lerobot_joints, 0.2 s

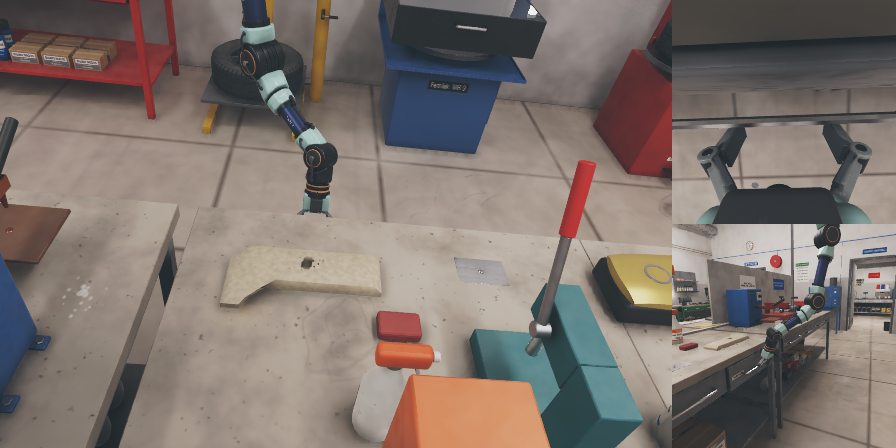R joints 18 6 57 -21 -49 57, 347 -176 38, 17 -33 -93, -89 -45 0, 94. Torso joints 447. Base. Camera 780 -1097 1001, -28 69 -66, 88 46 11
{"j1.pos": 17.7, "j2.pos": 5.7, "j3.pos": 56.8, "j4.pos": -20.7, "j5.pos": -48.8, "j6.pos": 57.1, "grip.pos": 98, "t1.pos": 447.3, "forward.pos": 0.0, "left.pos": 0.0, "turn_left.pos": 0.0}

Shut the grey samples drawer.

{"j1.pos": 18.1, "j2.pos": 6.0, "j3.pos": 56.6, "j4.pos": -20.8, "j5.pos": -48.5, "j6.pos": 57.0, "grip.pos": 98, "t1.pos": 447.3, "forward.pos": -0.1, "left.pos": 0.1, "turn_left.pos": 0.0}
